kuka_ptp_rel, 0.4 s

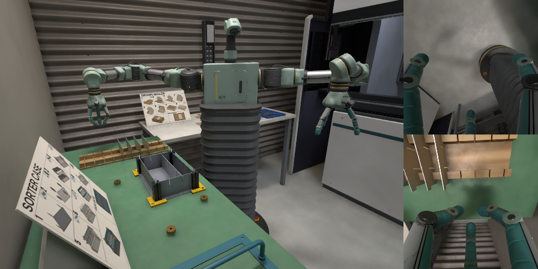R joints 75 116 -79 93 -116 105 -148, 156 -693 174, 1 0 -100, 3 -100 0, 28, tips 0 -22 146, 19 11 146, -19 11 146. L joints 96 80 -85 124 -125 122 -57, 349 400 202, 0 0 -100, 51 -86 0, 142, tips 0 82 147, 71 -41 147, -71 -41 147. Torso joints 405. Base. Camera 1235 -38 472, -94 -9 -32, -9 100 -3

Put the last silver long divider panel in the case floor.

R: PTP_REL {A1 0.01, A2 0.09, A3 0.05, A4 0.16, A5 -0.02, A6 0.03, A7 0.07}
R: GRIP(27.6)
L: PTP_REL {A1 -0.01, A2 0.10, A3 0.00, A4 0.00, A5 0.02, A6 -0.05, A7 -0.07}
SET_base({forward -20.4, left -61.8, turn_left 12.75})
